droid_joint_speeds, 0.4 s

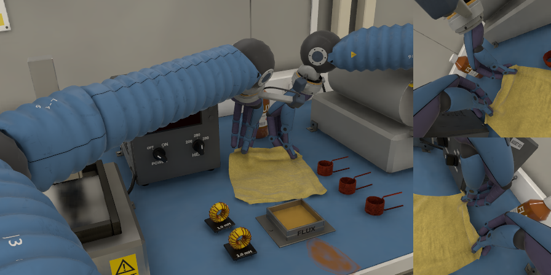R joints 106 35 -101 81 -83 61 -161, 870 -156 19, -31 -1 -95, 84 47 -28, 0, tips 14 36 143, 23 47 143, 6 47 143, -10 42 137. L joints 100 21 -90 85 62 -65 38, 882 -49 54, 7 14 -99, -87 50 1, 0, tips 15 -35 144, 23 -49 142, 6 -48 142, -10 -44 138. Torso joints 229. Camera 144 291 463, 86 -29 -43, -35 -94 -5

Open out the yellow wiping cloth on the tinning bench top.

[0.03, 0.01, 0.01, 0.01, 0.00, 0.01, 0.04, 1.00, 0.001, 0.010, -0.002, 0.000, -0.004, -0.003, 0.000, -0.003, -0.001, 0.000, 0.000, 0.000, 0.00, 0.00, 0.00, 0.00, 0.00, 0.00, 0.00, 1.00, 0.000, 0.000, 0.000, 0.000, 0.000, 0.000, 0.000, 0.000, 0.000, 0.000, 0.000, 0.000, 0.000]
